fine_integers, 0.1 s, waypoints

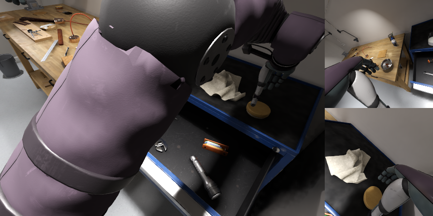R 506 -731 1053, 0 1 -100, 81 -59 -1, 108, tips 15 -20 139, 21 103 141, 4 104 141, -12 104 136, -28 107 120. L 487 -54 1307, 0 0 -100, -100 0 0, 114, tips 15 24 137, 21 -109 141, 4 -109 141, -13 -110 136, -28 -111 118. Camera 64 -386 1397, 73 -3 -68, -3 -100 2
50633,-73059,105309,-27935,-14126,-11,10828,1520,-1963,13909,2097,10347,14068,399,10383,14057,-1248,10442,13590,-2803,10711,12013,48716,-5374,130726,22220,-22197,-17,11420,1505,2439,13741,2105,-10924,14062,403,-10932,14050,-1254,-11000,13594,-2807,-11108,11814

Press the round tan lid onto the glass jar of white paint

51591,-75969,102321,-28565,-13066,-36,10789,1511,-1905,13952,2102,10350,14065,397,10366,14057,-1256,10498,13595,-2808,10707,12015,48686,-5333,130721,22218,-22195,-8,11420,1505,2439,13741,2105,-10924,14062,403,-10932,14050,-1254,-11000,13594,-2807,-11108,11814
